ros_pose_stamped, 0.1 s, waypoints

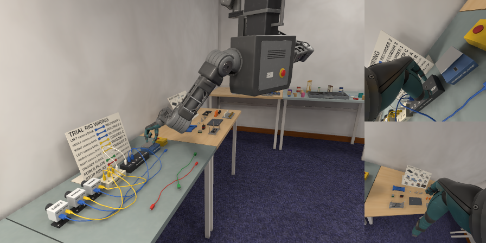R 399 -352 622, 0 0 -100, 100 0 0, 96, tips 15 -12 123, 21 106 124, 4 106 125, -13 107 122. L 537 374 116, -13 32 -94, -87 -50 -5, 18, tips 15 -24 124, 15 -70 125, 7 -44 74, -10 -40 66. Base. Camera -694 1004 681, 77 -56 -30, -60 -80 -4
right_pose: {position: {x: 0.3990, y: -0.3523, z: 0.6223}, orientation: {x: -0.707, y: -0.707, z: 0.000, w: 0.000}}
right_gripper: {position: 0.0960}
right_thumb: {thumb_x: 0.0149, thumb_y: -0.0121, thumb_z: 0.1231}
right_index: {index_x: 0.0211, index_y: 0.1057, index_z: 0.1242}
right_middle: {middle_x: 0.0039, middle_y: 0.1063, middle_z: 0.1253}
right_ring: {ring_x: -0.0125, ring_y: 0.1067, ring_z: 0.1216}
left_pose: {position: {x: 0.5375, y: 0.3736, z: 0.1164}, orientation: {x: -0.854, y: 0.489, z: 0.139, w: 0.110}}
left_gripper: {position: 0.0179}
left_thumb: {thumb_x: 0.0153, thumb_y: -0.0238, thumb_z: 0.1238}
left_index: {index_x: 0.0152, index_y: -0.0699, index_z: 0.1254}
left_middle: {middle_x: 0.0066, middle_y: -0.0436, middle_z: 0.0738}
left_ring: {ring_x: -0.0102, ring_y: -0.0405, ring_z: 0.0655}
base: {forward: 0.0000, left: 0.0000, turn_left: 0.000}

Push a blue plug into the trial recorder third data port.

right_pose: {position: {x: 0.3988, y: -0.3522, z: 0.6212}, orientation: {x: -0.707, y: -0.707, z: 0.000, w: 0.000}}
left_pose: {position: {x: 0.5273, y: 0.3516, z: 0.1147}, orientation: {x: -0.871, y: 0.490, z: 0.007, w: 0.037}}
left_gripper: {position: 0.0185}
left_thumb: {thumb_x: 0.0155, thumb_y: -0.0236, thumb_z: 0.1238}
left_index: {index_x: 0.0152, index_y: -0.0697, index_z: 0.1254}
left_middle: {middle_x: 0.0066, middle_y: -0.0437, middle_z: 0.0740}
left_ring: {ring_x: -0.0102, ring_y: -0.0409, ring_z: 0.0646}
base: {forward: 0.0000, left: 0.0000, turn_left: 0.001}
